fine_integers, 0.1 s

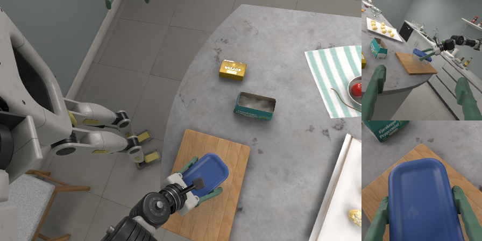R 376 -507 99, 60 11 -79, 17 -99 0, 106. L 433 108 280, 0 -99 -12, -93 -4 37, 124. Camera 382 -550 786, 2 34 -94, 88 -45 -15
37650,-50680,9856,-29118,-2487,-9849,10577,43251,10755,27953,14707,-9924,8723,12400

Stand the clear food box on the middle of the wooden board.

36717,-52149,8356,-28957,-3279,-9823,9700,43281,10725,27822,14718,-9914,8685,12400
